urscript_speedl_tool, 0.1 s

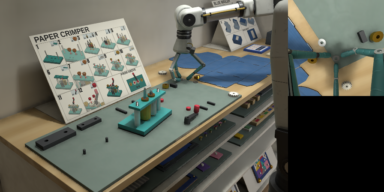R 159 496 1253, 0 100 0, -98 0 20, 34, tips 0 -23 167, 20 11 167, -20 12 167. Base. Camera 485, 0 40 92, 100 1 0

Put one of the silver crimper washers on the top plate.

speedl(in_tool([0.000, 0.000, 0.000, 0.00, 0.00, 0.00]), a=5)
rq_move(205)
set_thumb([0.000, -0.012, 0.008])
set_index([0.000, 0.000, 0.000])
set_middle([0.000, 0.000, 0.000])
set_base([0.000, 0.000, 0.00])
